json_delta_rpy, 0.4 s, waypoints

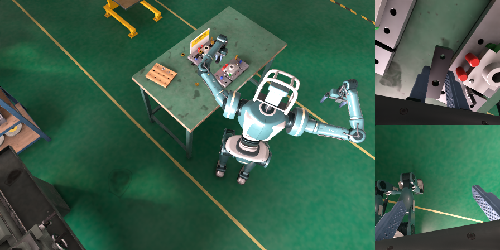R 270 -419 266, 0 0 -100, 0 -100 0, 110. L 551 403 115, 0 0 -100, -20 -98 0, 26. Base. Camera -832 243 1668, 42 13 -90, 30 -96 0

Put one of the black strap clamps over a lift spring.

{"right": {"position": {"x": -0.5, "y": -0.2, "z": 0.0}, "rotation": {"roll": -0.1, "pitch": 0.1, "yaw": 0.0}}, "left": {"position": {"x": -0.6, "y": -0.1, "z": 0.4}, "rotation": {"roll": -0.1, "pitch": -0.2, "yaw": -0.4}, "grip": 0.00}, "base": {"forward": -26.0, "left": 18.0, "turn_left": -10.9}}
